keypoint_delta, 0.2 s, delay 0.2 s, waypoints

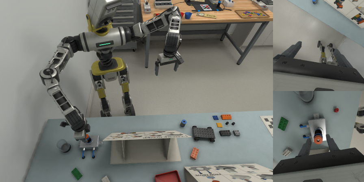R -304 843 352, 0 100 0, -13 0 99, 50. L 168 614 652, 0 100 0, -95 0 -30, 110. Base. Camera 958, -1 77 63, 100 1 0

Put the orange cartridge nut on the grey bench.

R500500500442500517556500482 L500500500 B500500500
